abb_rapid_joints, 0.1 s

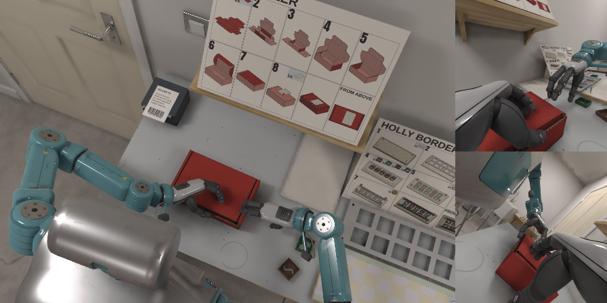R joints 23 51 -29 105 111 -68 -73, 368 -171 946, -2 43 -90, -4 90 43, 87, tips 15 -5 125, 21 98 126, 4 95 126. L joints 58 39 -98 129 -9 -45 118, 339 -43 953, -4 -71 -71, -95 25 -19, 40, tips 14 -20 125, 21 -74 125, 4 -75 125. Torso joints 360. Base. Camera 9 -245 2281, 35 17 -92, 44 -90 0
T_ROB_R: MoveAbsJ [22.7,50.9,-28.8,104.6,111.1,-68.1,-73.4], vmax, fine, tool0;
T_ROB_R: g_MoveTo 86.9;
T_ROB_R: Set_thumb [15.1,-5.5,124.6];
T_ROB_R: Set_index [21.0,98.3,125.9];
T_ROB_R: Set_middle [4.2,94.6,125.6];
T_ROB_L: MoveAbsJ [57.7,38.7,-97.9,128.6,-8.7,-44.7,117.8], vmax, fine, tool0;
T_ROB_L: g_MoveTo 39.9;
T_ROB_L: Set_thumb [14.3,-19.8,124.6];
T_ROB_L: Set_index [21.4,-74.0,125.5];
T_ROB_L: Set_middle [4.0,-75.4,125.4];
Set_torso [360.1];
Set_base [0.0,0.0,0.0];

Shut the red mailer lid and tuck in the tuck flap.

T_ROB_R: MoveAbsJ [22.6,51.5,-29.0,106.5,110.2,-67.3,-71.6], vmax, fine, tool0;
T_ROB_R: g_MoveTo 89.5;
T_ROB_R: Set_thumb [15.0,-5.5,124.6];
T_ROB_R: Set_index [21.1,99.1,126.0];
T_ROB_R: Set_middle [4.2,99.4,125.5];
T_ROB_L: MoveAbsJ [59.0,38.5,-98.3,128.6,-5.7,-44.9,117.4], vmax, fine, tool0;
T_ROB_L: g_MoveTo 38.9;
T_ROB_L: Set_thumb [14.8,-19.4,124.9];
T_ROB_L: Set_middle [4.1,-72.1,124.7];
Set_base [-0.1,0.0,0.0];
